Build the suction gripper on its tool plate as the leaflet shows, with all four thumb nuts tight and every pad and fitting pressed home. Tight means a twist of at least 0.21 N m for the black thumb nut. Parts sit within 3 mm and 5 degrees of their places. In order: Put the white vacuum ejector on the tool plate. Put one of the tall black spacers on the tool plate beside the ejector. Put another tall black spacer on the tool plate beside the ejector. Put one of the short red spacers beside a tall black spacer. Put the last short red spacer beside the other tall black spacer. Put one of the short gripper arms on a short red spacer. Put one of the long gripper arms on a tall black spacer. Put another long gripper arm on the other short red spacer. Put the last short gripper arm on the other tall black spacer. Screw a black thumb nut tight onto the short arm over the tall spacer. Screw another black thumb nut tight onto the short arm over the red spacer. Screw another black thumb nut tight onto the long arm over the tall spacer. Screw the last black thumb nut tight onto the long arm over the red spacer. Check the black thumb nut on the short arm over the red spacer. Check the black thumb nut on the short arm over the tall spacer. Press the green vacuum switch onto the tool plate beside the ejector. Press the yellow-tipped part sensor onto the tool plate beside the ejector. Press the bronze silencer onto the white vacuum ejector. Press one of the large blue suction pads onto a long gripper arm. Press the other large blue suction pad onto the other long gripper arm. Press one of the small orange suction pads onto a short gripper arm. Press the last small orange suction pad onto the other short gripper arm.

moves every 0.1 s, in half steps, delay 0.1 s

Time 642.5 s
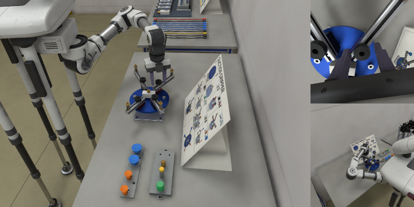C539 R496673504500600501596500530045e458621585

R500500500500436498500
R500500500500446498500
R500500502500470500500
R500500500
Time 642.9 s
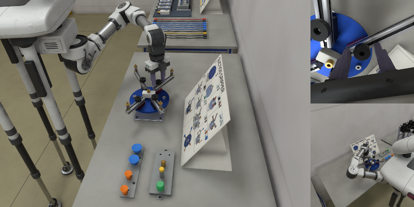C539 R496673504500600501574499568045e456615585

R500500500500498500500
hold
hold
hold
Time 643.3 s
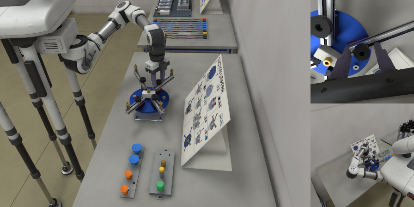C539 R496673504500600501570500571045e456615585

hold
R500500500500502500493
hold
R500500500500500500500
R500500500500500500493
hold
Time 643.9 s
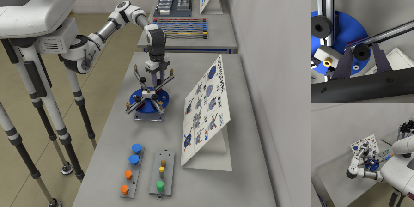C539 R496673504500600501571500571032e456615585

R500500500500500500493
hold
hold
hold
R500500500500500500493
R500500500500500500504
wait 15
R500500500500512500500
